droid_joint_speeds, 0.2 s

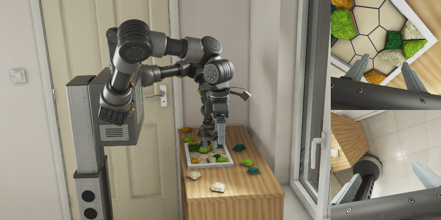R joints -18 143 17 105 -62 44 134, 449 -447 433, 0 0 -100, 0 -100 0, 110. L joints 95 34 -124 111 -59 -7 17, 460 257 75, 0 0 -100, 53 -85 0, 70. Torso joints 765. Base. Camera 344 -1633 895, -6 95 -30, 100 4 -5

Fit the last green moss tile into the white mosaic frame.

[0.00, 0.01, 0.00, -0.01, -0.01, 0.01, -0.01, 0.00, -0.03, 0.62, 0.12, 0.01, -0.16, -0.02, 0.26, 0.36, -0.005, 0.000, 0.000, 0.00]
